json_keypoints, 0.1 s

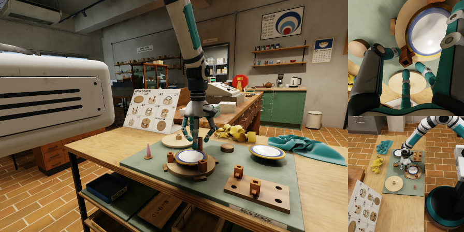R 589 -22 98, 0 0 -100, -2 100 0, 45, tips 0 -30 147, 109 -36 133, 18 24 147, -18 25 147, -110 -36 132. Base. Camera 40 -279 325, 81 54 -22, 55 -84 -4
{"arm": {"points": [588.6, -22.5, 218.5, 589.8, -54.7, 98.4, 588.6, 10.0, 98.6], "thumb": [0.0, -30.5, 146.8], "index": [108.6, -35.5, 133.0], "middle": [17.6, 24.3, 146.6], "ring": [-17.9, 24.8, 146.5], "little": [-110.3, -35.9, 131.5]}, "base": [0.0, 0.0, 0.000]}

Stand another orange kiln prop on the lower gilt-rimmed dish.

{"arm": {"points": [585.8, -26.9, 236.2, 586.8, -59.1, 116.2, 585.6, 5.7, 116.3], "thumb": [0.0, -30.3, 146.7], "index": [111.6, -36.5, 131.0], "middle": [17.0, 23.6, 146.6], "ring": [-17.5, 24.1, 146.5], "little": [-113.3, -36.9, 128.6]}, "base": [-0.1, 0.0, 0.000]}
